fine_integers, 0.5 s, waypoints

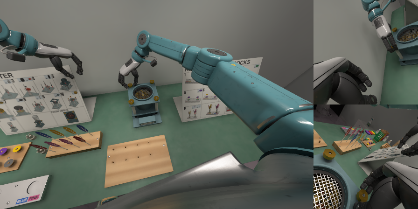R 601 -29 154, 0 5 -100, -4 100 5, 29, tips 15 25 124, 21 69 126, 4 69 126. L 634 189 253, 0 0 -100, -59 80 0, 19, tips 15 -30 125, 21 -64 126, 4 -64 125. Base. Head -19 53. Camera 153 -24 537, 57 -20 -80, -33 -95 0
60108,-2911,15391,-677,31388,729,2898,1539,2509,12442,2141,6891,12566,443,6924,12561,63381,18907,25291,-9817,29831,1,1937,1499,-2980,12452,2117,-6428,12579,370,-6407,12512,0,0,0,-3313,9214

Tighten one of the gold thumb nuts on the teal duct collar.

60061,-2881,15219,-654,31383,717,1381,1534,3423,12439,2141,6246,12567,444,6137,12560,63421,18884,25200,-9813,29837,-27,1950,1523,-3063,12446,2115,-6472,12581,372,-6414,12509,-24,-9,-1,-3288,9211
